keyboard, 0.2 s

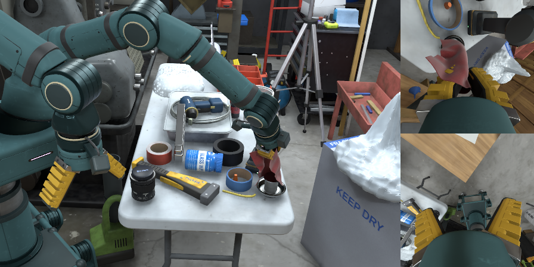R -181 447 554, 0 100 0, -72 0 -70, 87. L 227 600 945, 31 85 43, 49 -53 69, 0. Camera 772, 2 51 86, 100 -4 0

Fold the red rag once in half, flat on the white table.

L> a3 r14 s5 k7 q2 j4 x1
